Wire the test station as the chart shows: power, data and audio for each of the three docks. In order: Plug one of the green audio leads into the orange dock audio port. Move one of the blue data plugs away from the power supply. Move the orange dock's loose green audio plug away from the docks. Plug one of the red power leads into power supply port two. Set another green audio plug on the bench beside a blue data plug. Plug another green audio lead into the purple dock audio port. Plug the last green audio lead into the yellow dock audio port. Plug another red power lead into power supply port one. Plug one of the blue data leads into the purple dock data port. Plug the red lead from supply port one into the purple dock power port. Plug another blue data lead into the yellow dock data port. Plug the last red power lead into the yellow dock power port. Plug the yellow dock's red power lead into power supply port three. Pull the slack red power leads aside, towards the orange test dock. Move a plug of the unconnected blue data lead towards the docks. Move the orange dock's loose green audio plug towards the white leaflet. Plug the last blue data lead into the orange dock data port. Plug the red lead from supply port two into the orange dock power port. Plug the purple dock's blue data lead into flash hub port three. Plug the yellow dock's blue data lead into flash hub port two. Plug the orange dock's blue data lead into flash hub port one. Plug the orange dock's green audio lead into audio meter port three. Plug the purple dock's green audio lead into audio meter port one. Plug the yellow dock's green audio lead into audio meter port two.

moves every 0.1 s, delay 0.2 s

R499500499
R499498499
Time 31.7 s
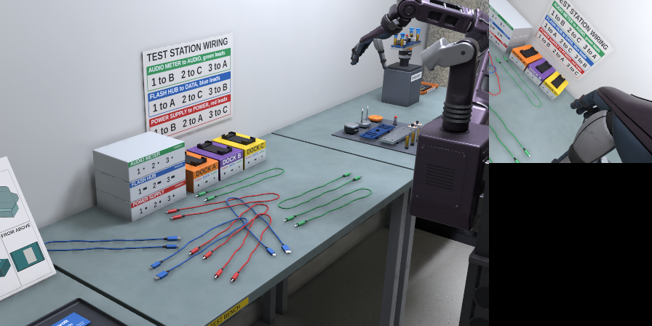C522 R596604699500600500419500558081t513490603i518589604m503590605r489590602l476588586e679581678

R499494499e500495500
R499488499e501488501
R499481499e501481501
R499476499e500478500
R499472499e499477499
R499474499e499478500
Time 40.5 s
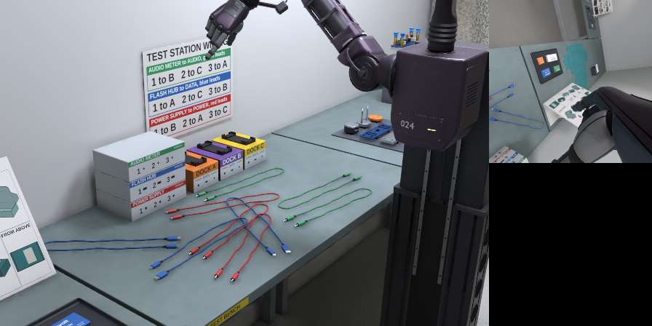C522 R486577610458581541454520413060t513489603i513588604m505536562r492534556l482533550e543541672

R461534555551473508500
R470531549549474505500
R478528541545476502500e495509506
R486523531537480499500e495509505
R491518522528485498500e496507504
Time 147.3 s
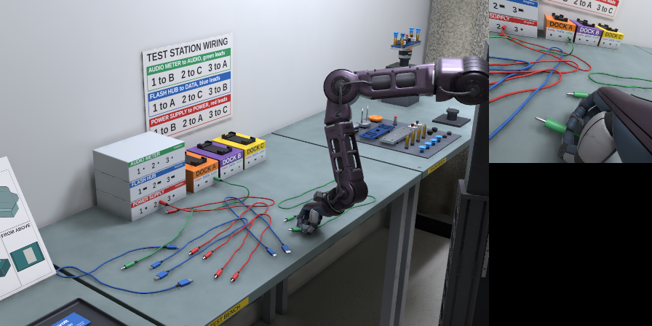C522 R544703624456589487471500596000t514530590i516544592m506538554r492535548l482535543e568605633

hold
Ri500497498l500500501
Rt501500499i500503499m500499503r500499502l500500502
Rt501495500i499510500m500500505r500499505l501498504
Rt500493500i498511500m500498507r500499504l500499504
Rm500499506
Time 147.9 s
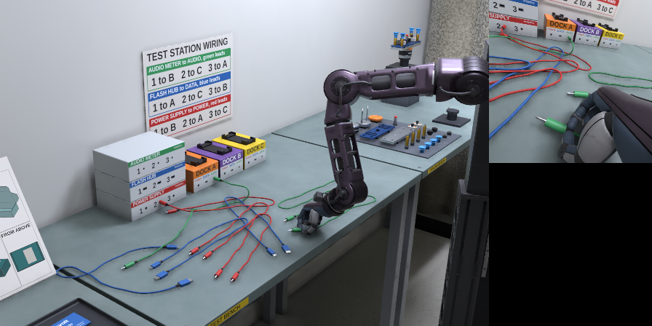C522 R544703624456589487470500596000t514530590i516545592m506538555r492535548l482535544e568605633

Ri499504500r500500502l500500501
Rl500500501
Rr500500502l500500501
Rr500500502l500500501
Rl501500501
R501499499
hold
Rl500500501
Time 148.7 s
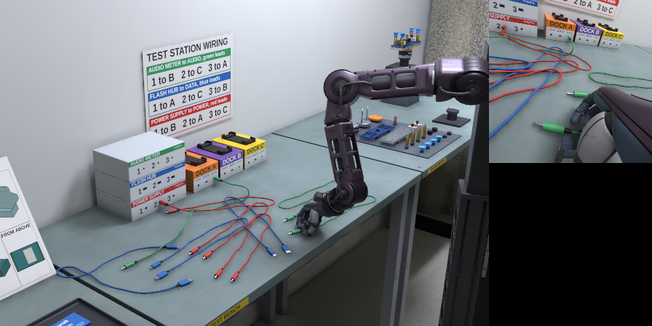C522 R544703624456589487470500596010t514523590i514556592m506536562r492534555l482533549e568605633

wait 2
R501495500
R502491500
R505485500
R509481499
R510483499500500499500
R509489499
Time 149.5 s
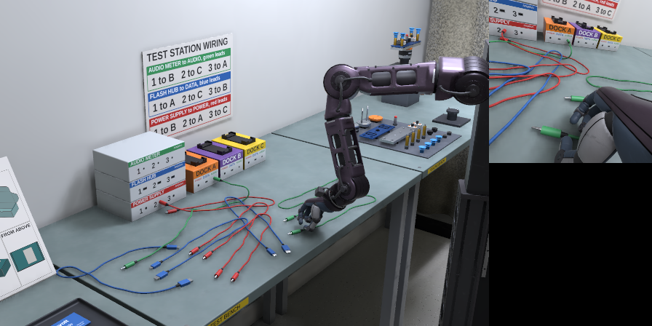C522 R545698624456589486470500595010t514523590i514556592m506536562r492534555l482533550e567601632

R506494500
hold
hold
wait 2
B498500500
hold
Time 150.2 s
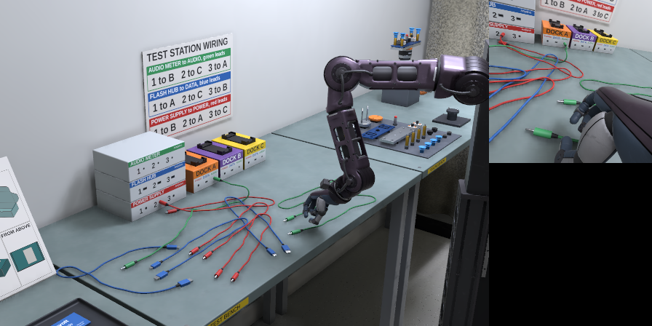C522 R548694624457589486470500596010t514523590i514556592m506536562r492534555l482533550e567596631

hold
hold
hold
R500498502500498500500
R500496507500496500500
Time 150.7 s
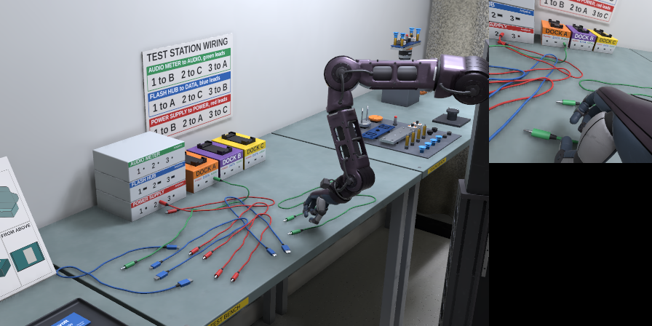C522 R548694624457589486470500596010t514523590i514556592m506536562r492534555l482533550e567596632

R499494513500494500500t501503499i501497499m500500499l500500499
R498492518500491500500t501501500i500499500m500501500l500499500
R496490524500487500500t500503499i500497499m500500499
R496488529500484500500t500499501i500500501m500500501
R496489530501484500500t500503499i500496499m500500499l501500499
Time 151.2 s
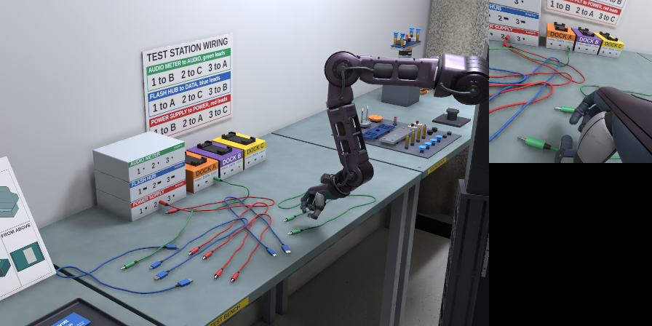C522 R547692629458589482462501593008t514524590i515554591m506536562r492534555l482533550e567591630

R496493528501485500500t500499501i500501501m500500501l500501500
R497500524500488500500i500501500
R498506518500491500500
R499512511500494500500
R500514505
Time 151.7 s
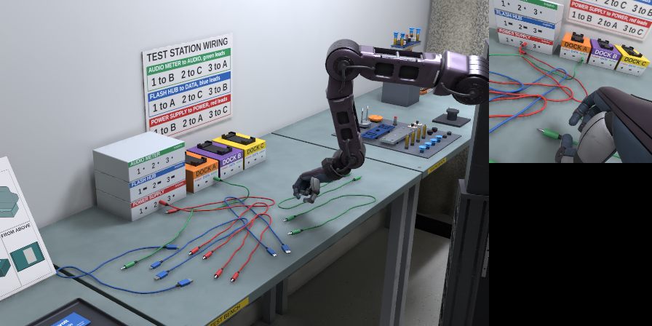C522 R545689643464589473440500580007t514525590i515554592m506536562r492534555l482533550e567586629

R501512501
R501508499
R501504499
hold
R501500499
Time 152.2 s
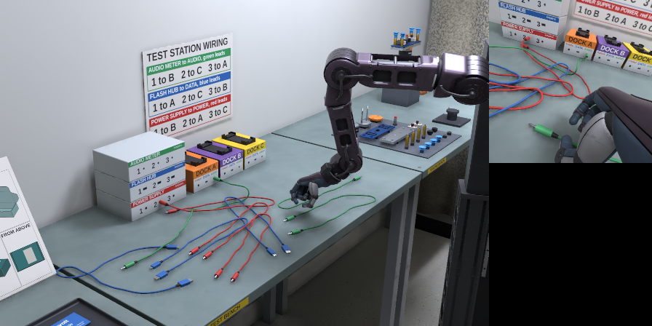C522 R544695646466589471435500576008t514524591i515554591m506536563r492534555l482533550e567592632

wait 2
R498502498
R495506497500499501500
R492510496
R491513496500499500500
R493514497
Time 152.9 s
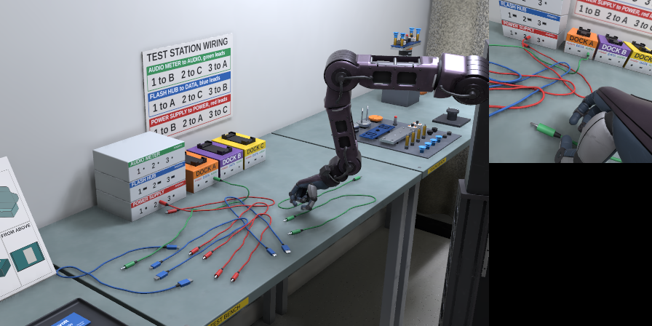C522 R543696646466589470435500576008t514524591i515554591m506536563r492534555l482533550e567594633

R497513498
R499509499
R500506499
hold
hold
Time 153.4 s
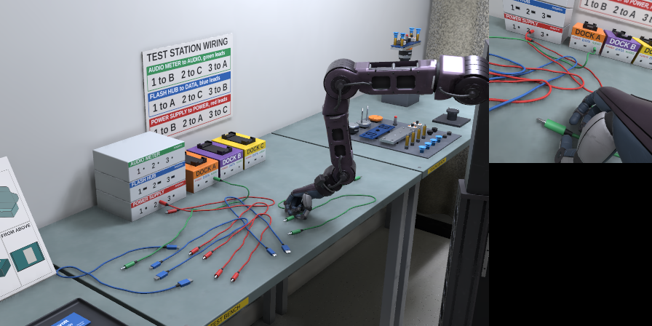C522 R540703645466589470434500575008t514524591i515554591m506536563r492534555l482533550e568600635

Rt500505500i500495500
hold
hold
Ri501495500
hold
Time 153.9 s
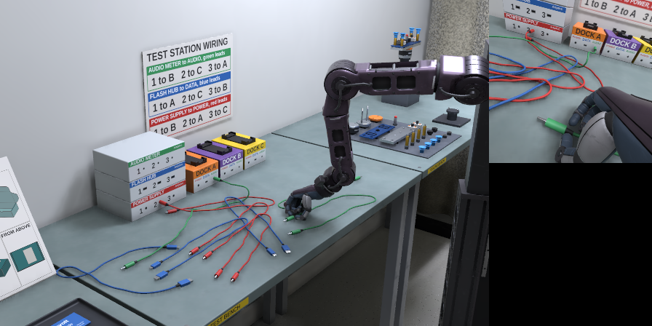C522 R540703645466589470434500575006t515526590i515552591m506536563r492534555l482533550e568600635

R501500499i501495500
Rt499503500i500495500
Rt500499500i500499500
Rt500502499i500498498m500500499
Rt501504498i501496497m500500497r500500497l501500498
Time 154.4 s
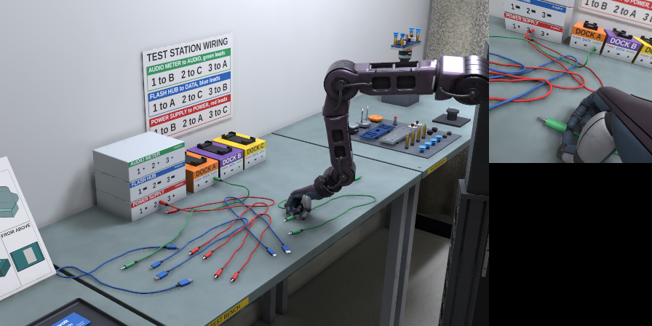C522 R540703645466589470434500575000t515529590i516546592m506536563r492534555l482533550e568600635

hold
Rt500505498i501495498m500500497
Rt500503499i501497499m500500497r500500498l500500498
Rt500502499i500498499r500500498
Rm500500498l500500498
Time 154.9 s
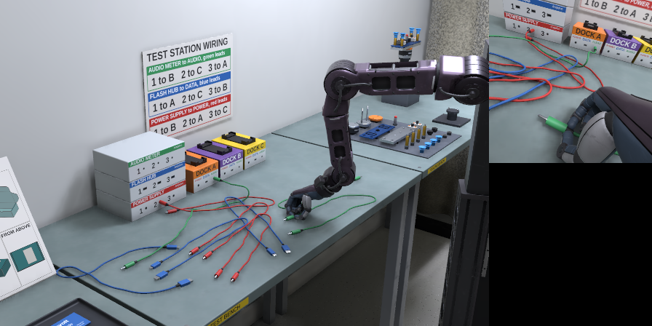C522 R540703645466589470434500575000t515529590i516546591m506536560r492534553l482533548e568600635

Rr500501499l500501499
R501499500t500504498i501497498r500501499l500501499
R501497500i501496498m500501498r500501499l500501499
R501492499t500505498r500501498l500500498
R501484499m500500498l500500498
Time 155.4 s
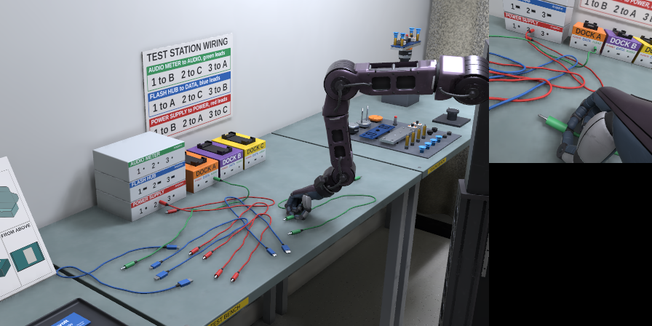C522 R540703645466589470434500575000t515529590i516545591m506536557r492535550l482534546e568600635

R501476499m500500498
R501471499
R500472499
R500478499
R501487499
